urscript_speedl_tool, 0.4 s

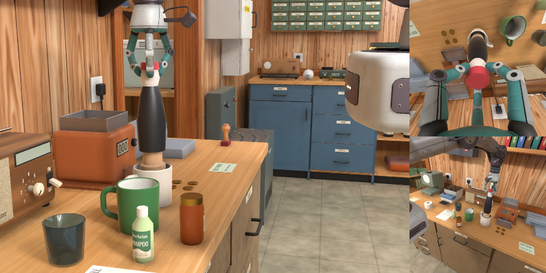R -108 61 949, 0 100 0, -80 0 -60, 29, tips 0 -21 122, 18 10 122, -18 11 122. Camera 1194, 0 20 98, 100 0 0

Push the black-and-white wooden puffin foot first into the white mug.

speedl(in_tool([-0.001, 0.000, 0.121, 0.00, 0.00, 0.00]), a=5)
rq_move(226)
set_thumb([0.000, 0.000, 0.000])
set_index([0.000, 0.000, 0.000])
set_middle([0.000, 0.000, 0.000])
